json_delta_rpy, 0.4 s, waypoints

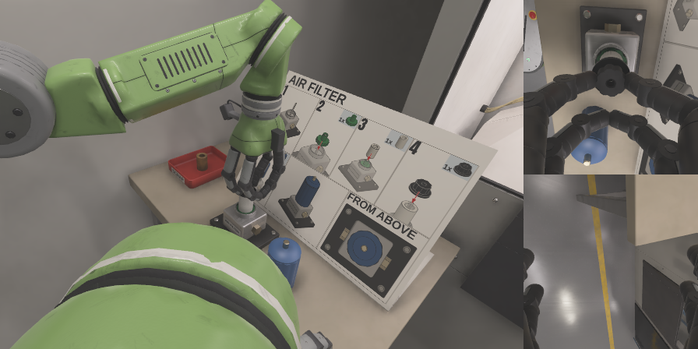R 442 -118 997, 33 8 -94, 92 21 34, 126, tips 18 -74 147, 18 74 147, -18 74 147, -18 -74 147. L 557 199 1003, 0 0 -100, 95 31 -1, 20, tips 18 17 146, 18 -19 147, -18 -6 143, -18 5 142. Base. Camera 360 -178 1338, 40 71 -58, 90 -43 8

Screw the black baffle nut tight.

{"right": {"position": {"x": -0.1, "y": 0.3, "z": 0.1}, "thumb": {"thumb_x": 0.0, "thumb_y": 0.1, "thumb_z": 0.0}, "index": {"index_x": 0.0, "index_y": -0.1, "index_z": 0.0}, "middle": {"middle_x": 0.0, "middle_y": -0.1, "middle_z": 0.0}, "ring": {"ring_x": 0.0, "ring_y": 0.1, "ring_z": 0.0}}, "left": {"position": {"x": -14.8, "y": 2.7, "z": 0.4}, "rotation": {"roll": 0.1, "pitch": -0.2, "yaw": -51.8}, "grip": 0.04, "thumb": {"thumb_x": 0.1, "thumb_y": -17.1, "thumb_z": -7.5}, "index": {"index_x": 0.0, "index_y": 27.1, "index_z": -12.3}, "middle": {"middle_x": 0.0, "middle_y": 13.0, "middle_z": -6.3}, "ring": {"ring_x": 0.0, "ring_y": -13.1, "ring_z": -6.9}}, "base": {"forward": -0.1, "left": 0.0, "turn_left": 0.0}}
